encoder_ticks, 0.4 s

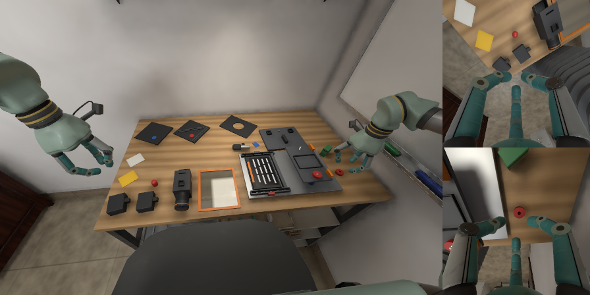R joints 104 75 -113 90 -115 95 -70, 438 -525 859, 0 0 -100, -57 -82 0, 43, tips 0 -29 146, 26 15 147, -26 15 147. L joints 109 64 -93 118 -106 109 -70, 402 284 998, 0 -18 -98, 0 -98 18, 20, tips 0 18 147, 16 -9 147, -15 -9 147. Torso joints 302. Base. Head -6 46. Camera 105 -9 1338, 69 -7 -72, -10 -100 0
3230,2903,758,3077,734,3133,1254,43,0,-29,146,26,15,147,-26,15,147,3285,2781,991,3395,844,3290,1254,20,0,18,147,16,-9,147,-15,-9,147,302,0,0,2048,1983,2569

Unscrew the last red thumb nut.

3272,2910,792,3166,695,3229,1505,43,0,-29,146,26,15,147,-25,15,147,3285,2780,991,3395,844,3290,1254,20,0,18,147,15,-9,147,-16,-9,147,302,0,0,2048,1983,2567
